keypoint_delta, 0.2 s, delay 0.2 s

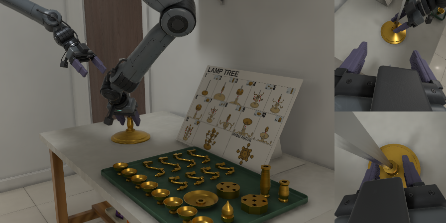R -147 384 1375, 19 74 64, 96 0 -28, 50. L -298 211 1509, 63 64 -43, -57 0 -82, 94. Base. Camera 450, -1 25 97, 100 2 0

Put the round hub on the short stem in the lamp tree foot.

R494479474496500502505500499 L500500500500500500500500500 B500500500
